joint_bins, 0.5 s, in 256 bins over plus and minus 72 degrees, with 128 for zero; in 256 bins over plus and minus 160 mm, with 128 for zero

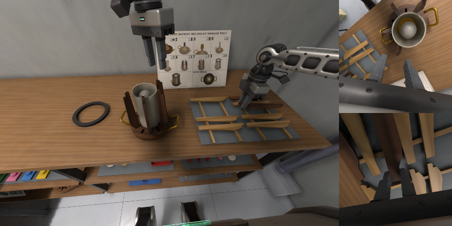R joints 99 60 -109 85 -84 82 -59, 471 -375 67, -5 0 -100, -99 12 5, 20. L joints 127 6 -116 68 -42 86 6, 465 0 271, -7 -7 -99, 72 68 -10, 36. Torso joints 415. Base. Head -5 48. Camera 119 -7 427, 67 -6 -74, -9 -100 0

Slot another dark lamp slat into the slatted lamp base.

131 118 127 122 142 143 164 0 135 138 128 144 143 115 161 84 126 128 128 128 128 128
